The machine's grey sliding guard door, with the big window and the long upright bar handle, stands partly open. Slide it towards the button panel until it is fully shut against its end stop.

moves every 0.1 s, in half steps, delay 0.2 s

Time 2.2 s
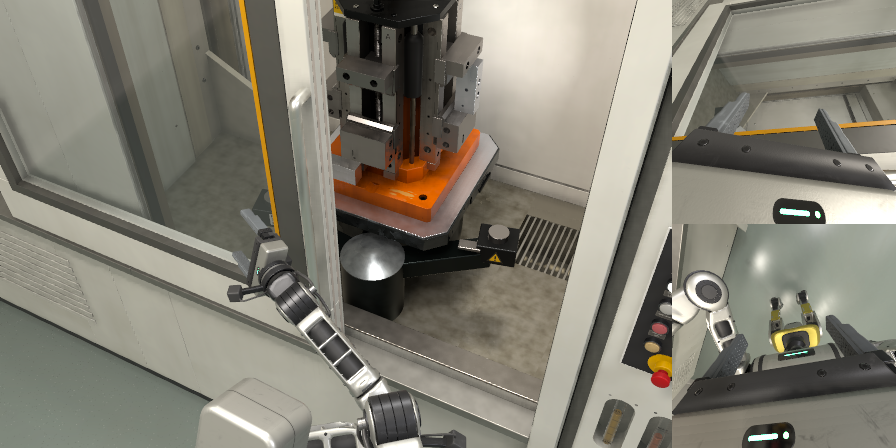C545 R506762376500600500528500404110e515741312 L439762513447497585532407517092e510803424

L506478499515500550495
L515468504509506551500
L528460509502512550494
L543452513494516548500
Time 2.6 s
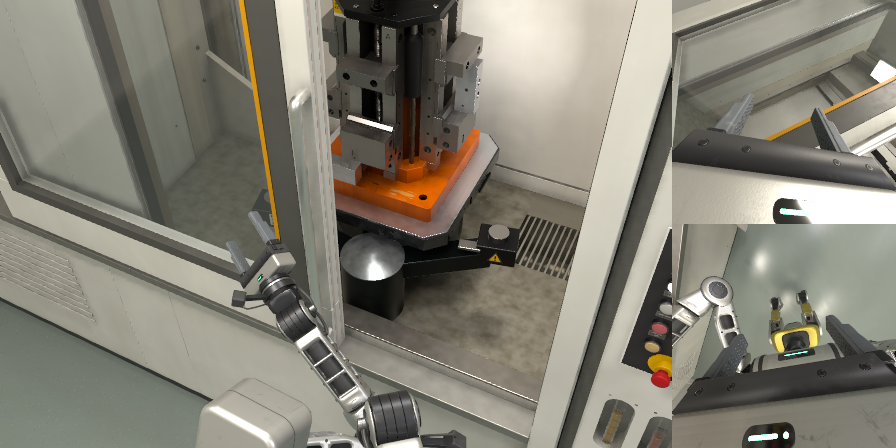C545 R506762376500600500528500404110e515741312 L441758513453467582563422505081e504824430

L555450513488520547495
L562450506486524547500
L562454497484524547494
L559460490481522546500
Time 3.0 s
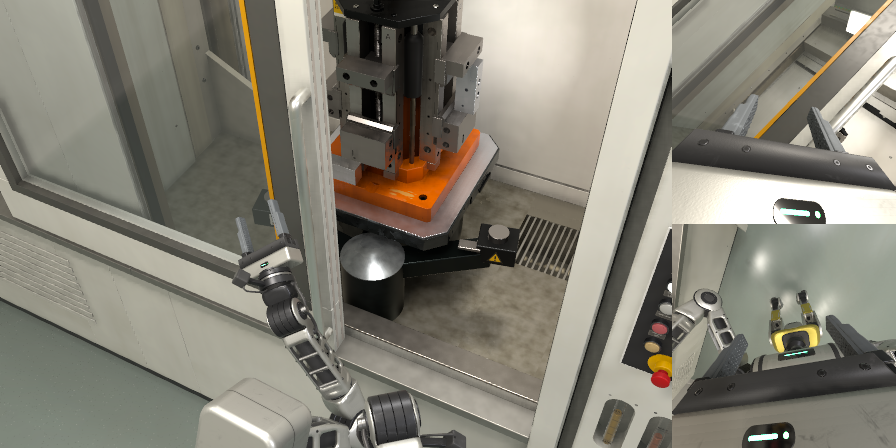C545 R506762376500600500528500404110e515741312 L450748515477459588586450499070e492834447

L554468483479520544495
L545478476478518540500
L534488474480516538500
L522494476483512531500
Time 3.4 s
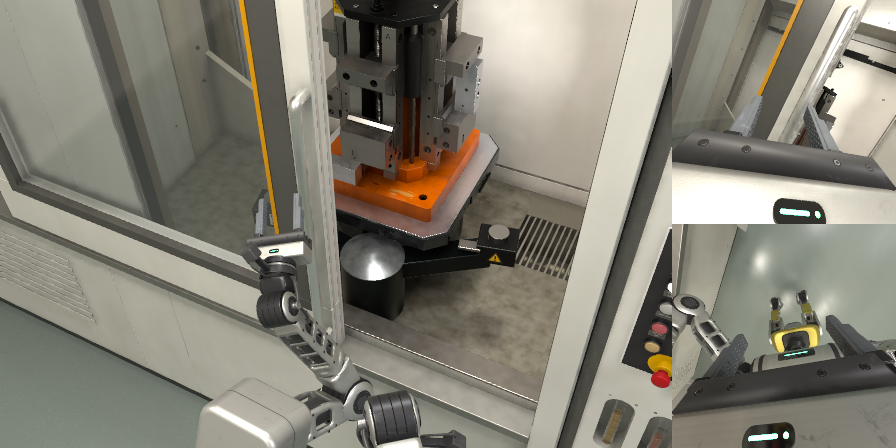C545 R506762376500600500528500404110e515741312 L463740512504469595597480490059e488825459

L513500482486508523500e513452502
L506502489490504514500e515468493
L503502493495502505500e506484497
hold
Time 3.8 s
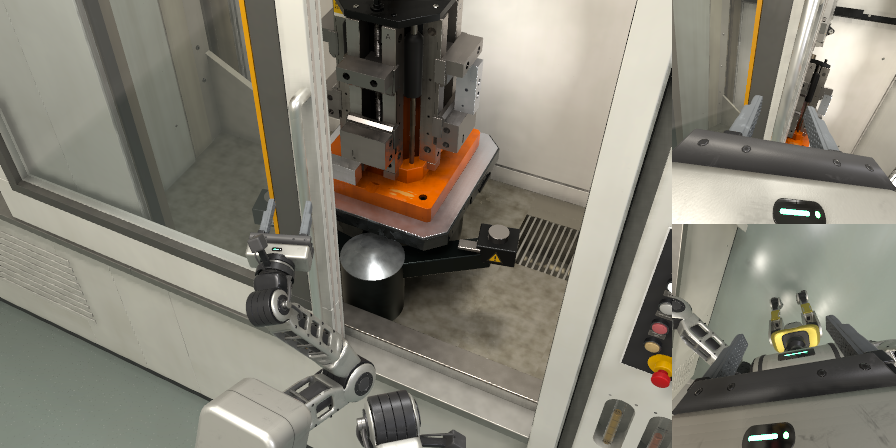C545 R506762376500600500528500404110e515741312 L467739508516483597599499483059e490813462

hold
L501498504
L505496517
L508494535
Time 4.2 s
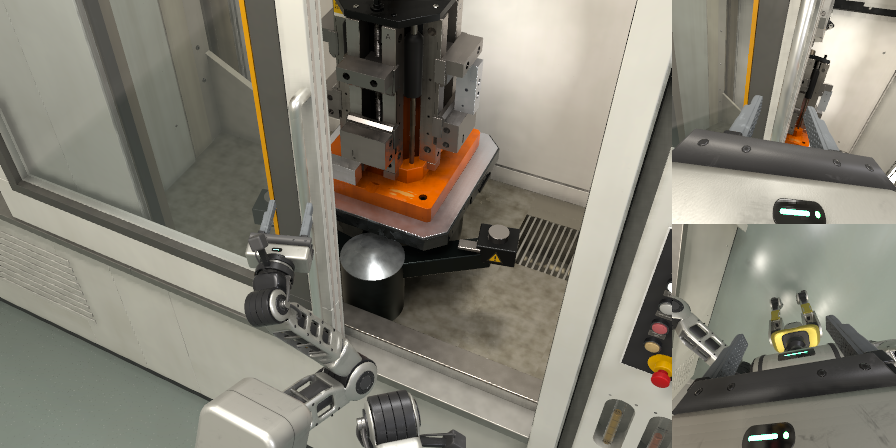C545 R506762376500600500528500404110e515741312 L467739507517484597599500483059e491811462

L511492553
L515490562
L515490564
L515490562
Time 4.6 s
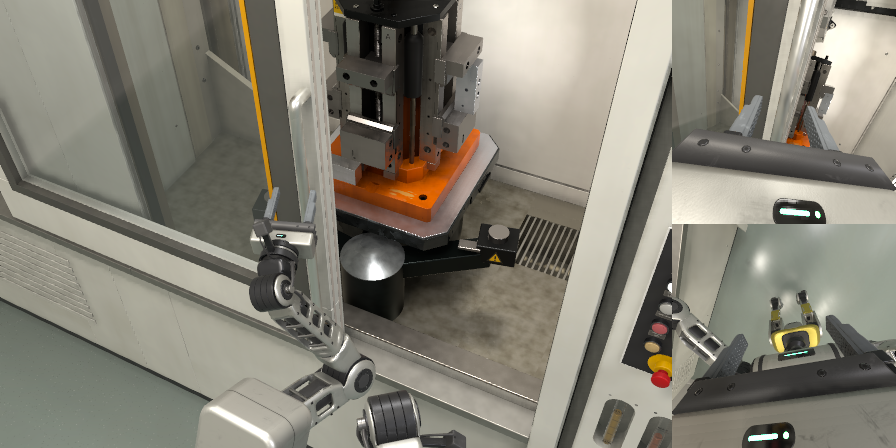C545 R506762376500600500528500404110e515741312 L469737516517484597599500483059e490811463

L511492551
L508494535
L503496518
hold
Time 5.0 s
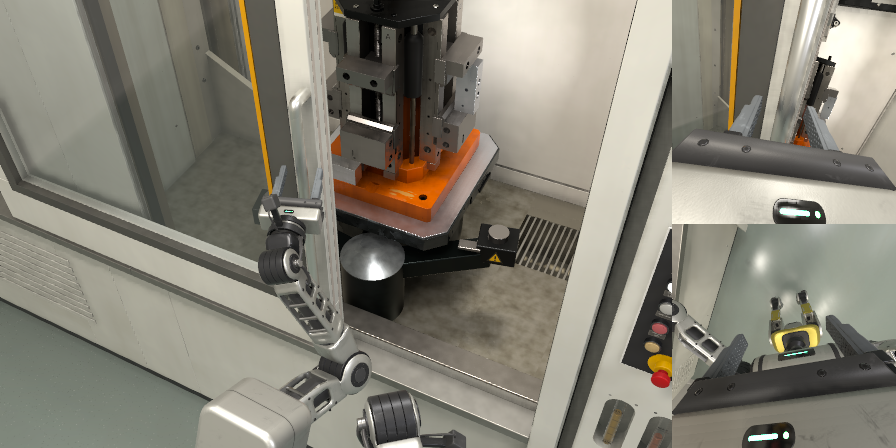C545 R506762376500600500528500404110e515741312 L472735528517484597599500483059e488811465

hold
L500500498500500500460
L502500500500500500460
L502500500500500500460
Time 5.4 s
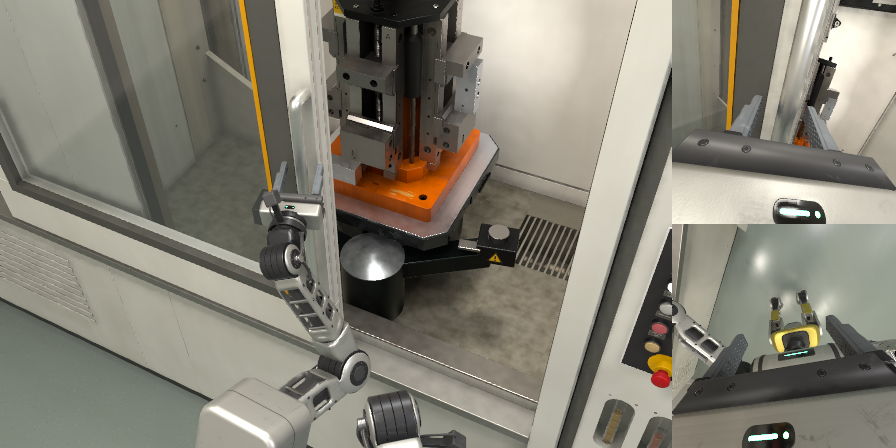C545 R506762376500600500528500404110e515741312 L472735530517484597599500483059e488811465

L496500501500498500478
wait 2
L516500489500502500500
L539500477500506500500
L570500460500510500500
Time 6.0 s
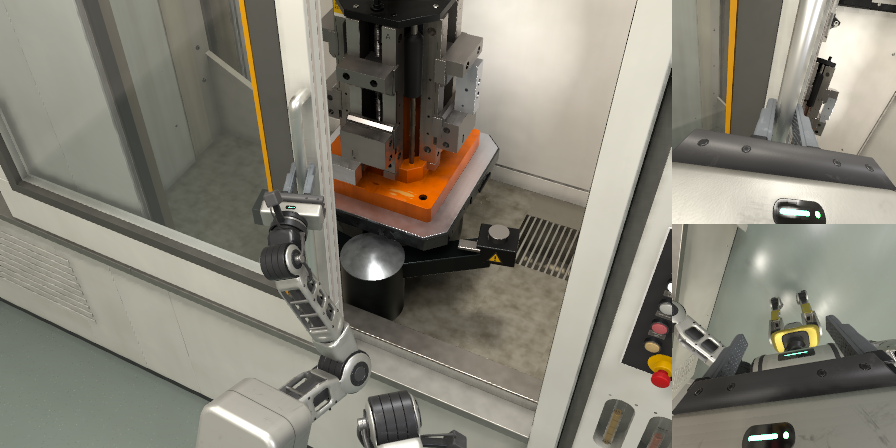C545 R506762376500600500528500404110e515741312 L473735529517484597599500483023e488811465

L604500442500514500500
L633500425500520500500
L648500418500524502500
L646500418500524502500e534518448
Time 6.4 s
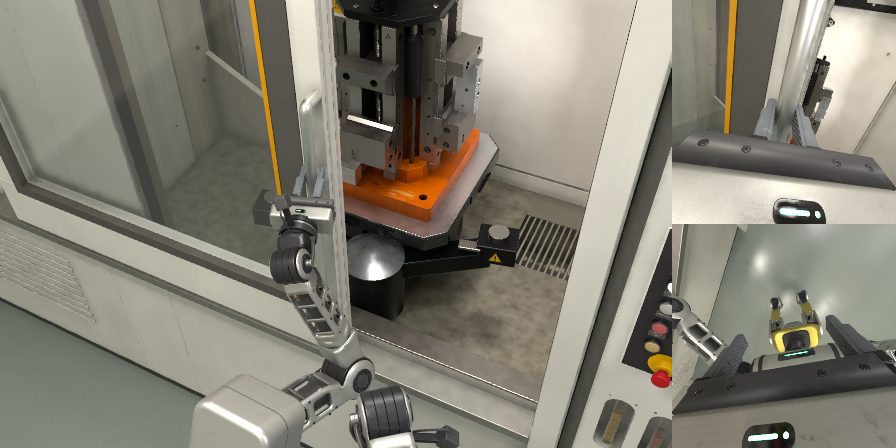C545 R504762377501600500528499404110e515741312 L480735525519484597598499481023e491811462

L636500426500522502500e528516453
L621500435500520500500
L610500441500518500500
L608500443502518500500
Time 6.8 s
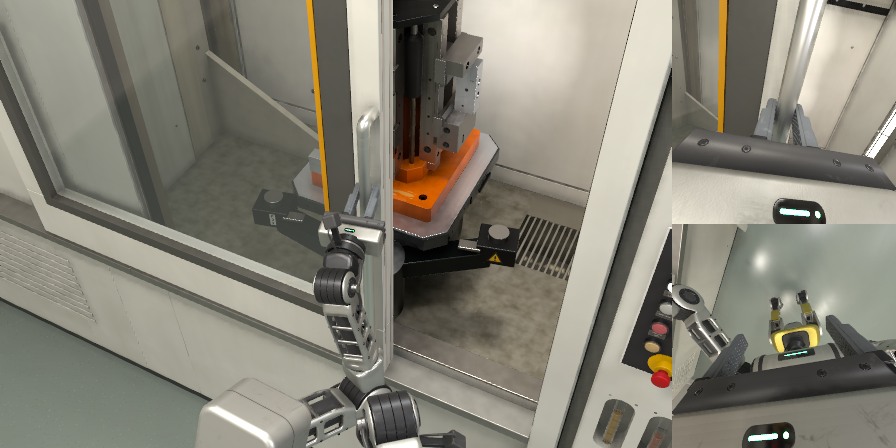C545 R506762376500600500528500404110e515741312 L506735511530484594595500469023e498814452

L612500440502520500500
L621500435502522500500
L630500431502522500500
L634500429502524500500
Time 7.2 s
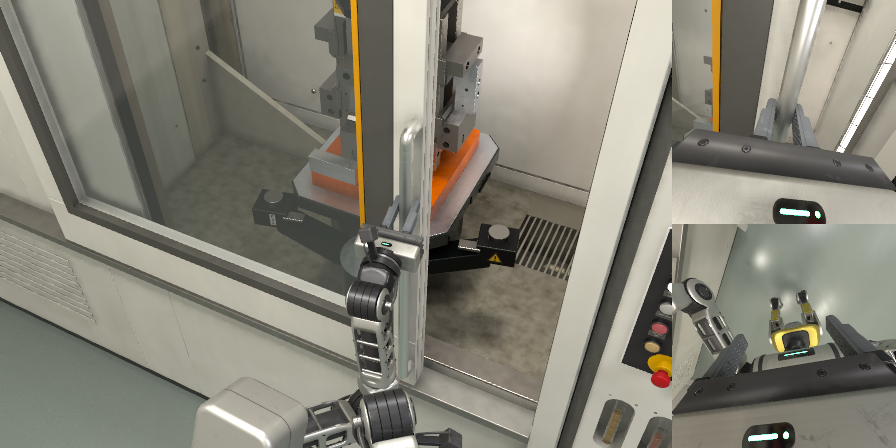C545 R505762376501600500528500404110e515741313 L523735501538485591592500462023e502815443

L634500431502524500500e512494465
L629500433502522500500
L621500437502520500500
L618500439500520500500
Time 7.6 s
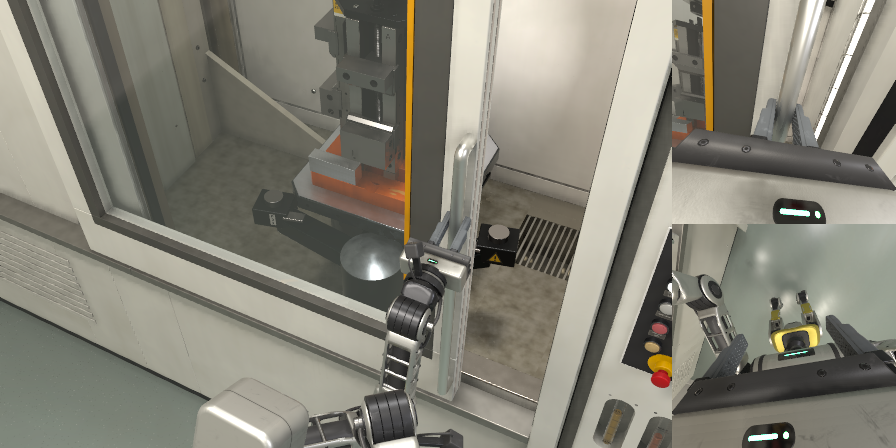C545 R506762376500600500528500404110e515741312 L545735489548484587588500452023e505814434

L614502440500520500500
L608502443502520500500
L598502447502518500500
L576502459500514500500
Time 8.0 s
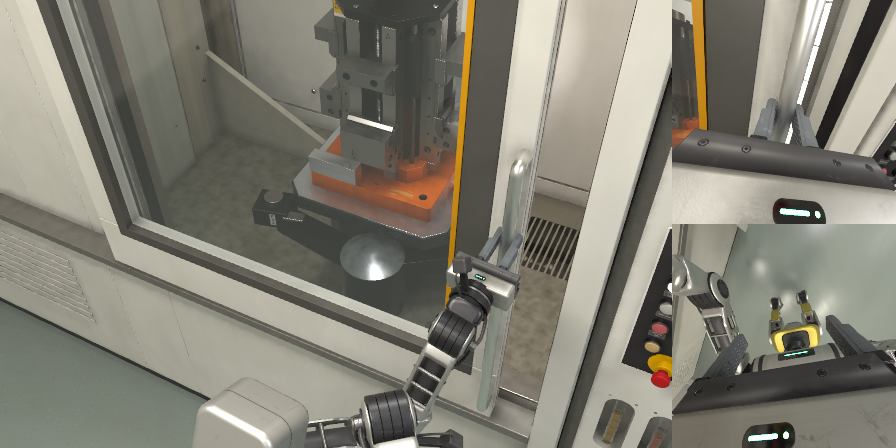C545 R505762376500600500528500404110e515741312 L566735478556485582583500444023e508811428

L554502471500512500500
L530502485
L515502491
L508502497
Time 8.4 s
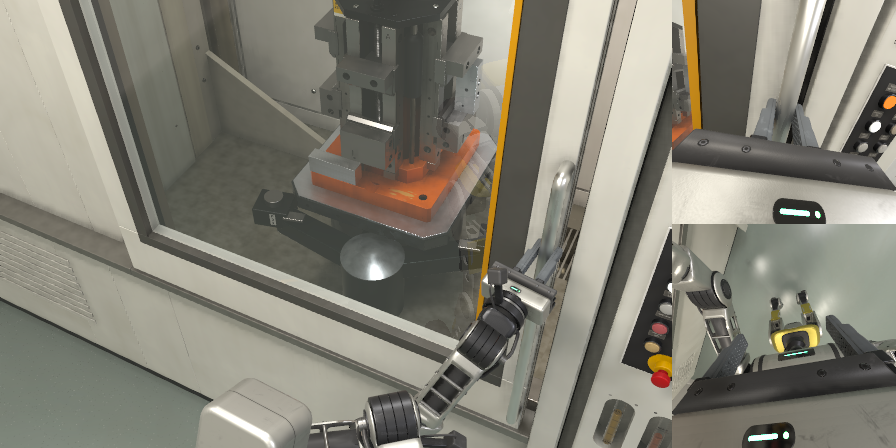C545 R506762376500600500528500404110e515741312 L579735470562484577578500438023e509807424

hold
hold
L510502496
L513502494
L517502491
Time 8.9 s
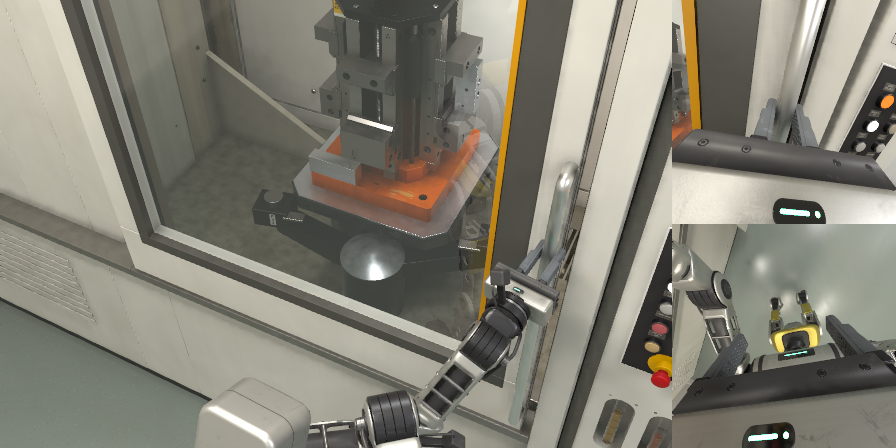C545 R506762376500600500528500404110e515741312 L580735470562484577578500437023e509806423

L520502488
L524502488
L528502485
L528502485
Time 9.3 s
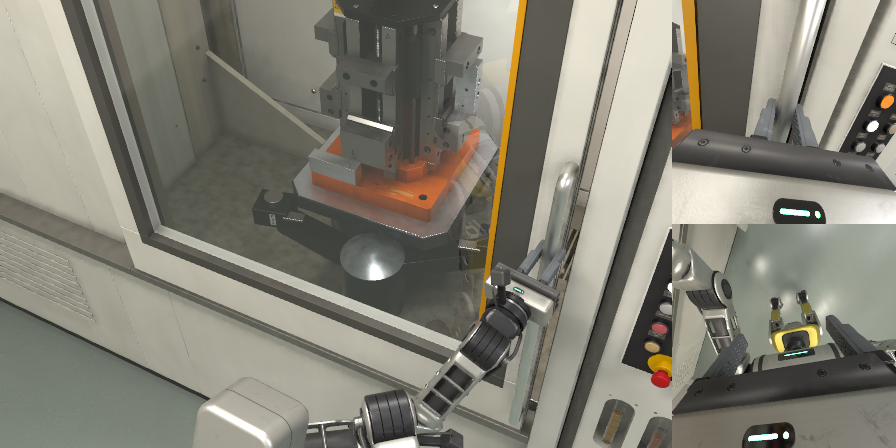C545 R505762376500600500528500404110e515741312 L580735470562484577578500438023e509806423

L528502485500504500500
L526502485
L524502488
L524502488
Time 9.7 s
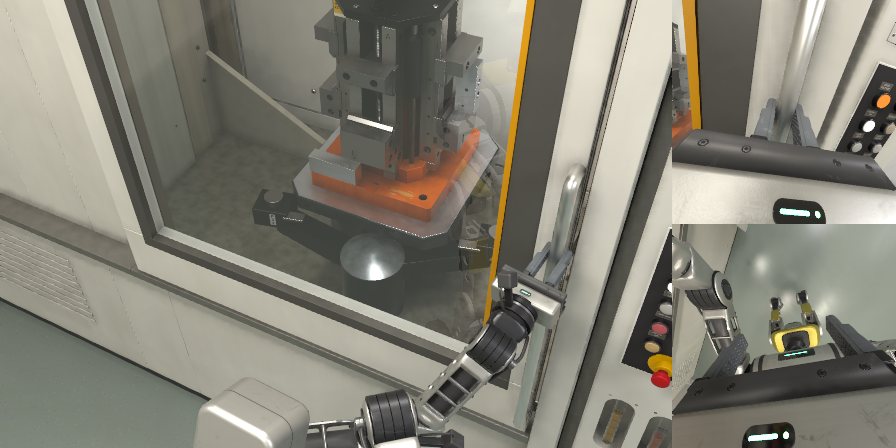C545 R506762376500600500528500404110e515741312 L582735469561484577578500438023e510805422

L524502488
L524502488
L526502485
L528502485
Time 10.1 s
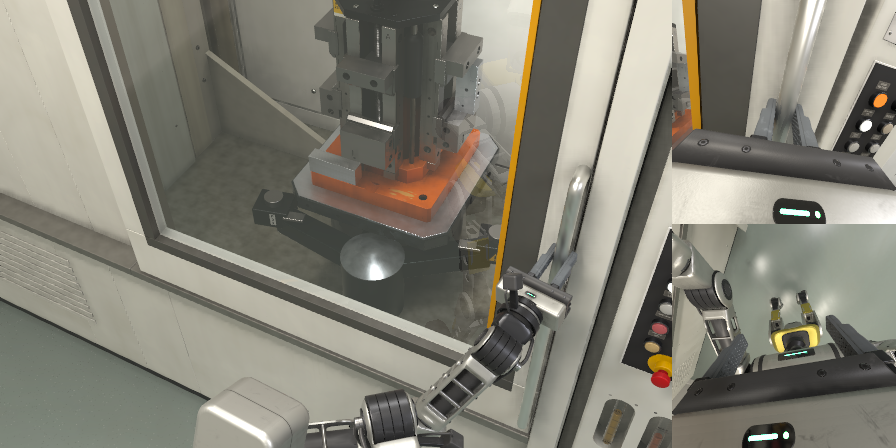C545 R506762376500600500528500404110e515741312 L584735468561484577578500438023e510803422

L508502497500500500500
L508502497500502500500
hold
hold
